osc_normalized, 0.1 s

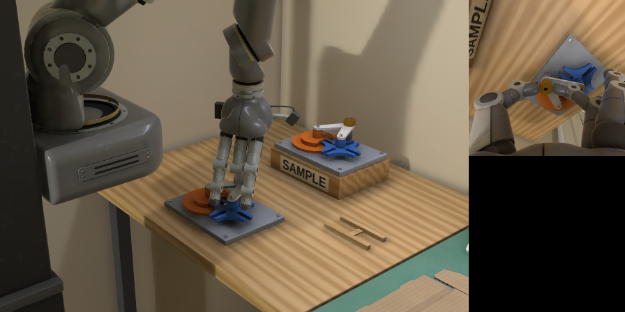R 445 74 66, 1 3 -100, -82 -57 -3, 22, tips 0 -25 158, 30 110 168, 0 20 160, -30 112 167. Base. Camera -360 -906 674, 57 72 -41, 78 -62 -1

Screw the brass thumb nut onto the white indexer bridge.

[0.000, 0.000, -0.007, 0.000, 0.000, 0.000, 0.90, 0.000, 0.000, 0.000, 0.000, 0.000, 0.000, 0.000, 0.000, 0.000, 0.000, 0.000, 0.000, 0.000, 0.000, 0.000]
